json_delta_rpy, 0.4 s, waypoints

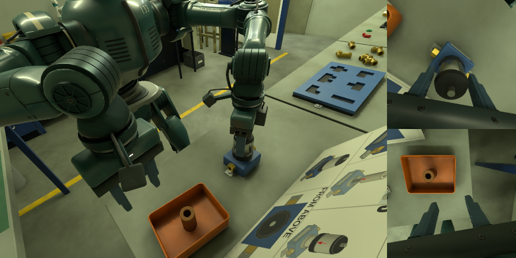R 481 -264 161, 1 0 -100, 0 -100 0, 50. L 514 14 83, 0 0 -100, -37 93 0, 61. Base. Camera 701 -312 455, -58 50 -65, 71 69 -10

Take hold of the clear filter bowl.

{"right": {"position": {"x": 0.0, "y": -0.1, "z": 0.0}}, "left": {"rotation": {"roll": 0.0, "pitch": -0.1, "yaw": 0.9}, "grip": 0.19}, "base": {"forward": -0.2, "left": -0.1, "turn_left": 0.0}}
